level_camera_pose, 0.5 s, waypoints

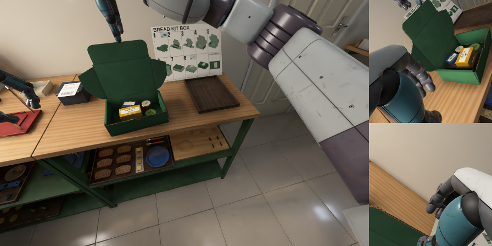R -245 146 588, -5 99 15, -35 -16 92, 45, tips 22 25 153, 30 91 155, 6 91 154. L -460 265 298, 8 98 16, -44 18 -88, 36, tips 21 -30 153, 30 -87 154, 6 -86 154. Base. Camera 1321, 0 73 68, 100 0 0
R439536397495599515465484592045t500500500i500500500m500500500 L385566325508598516456518412036t500500500i500500500m500500500 B500500500

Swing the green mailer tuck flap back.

R439544396495599515464484592032t500507500i500492500m500492500 L385566325508598516456518412037m500501500
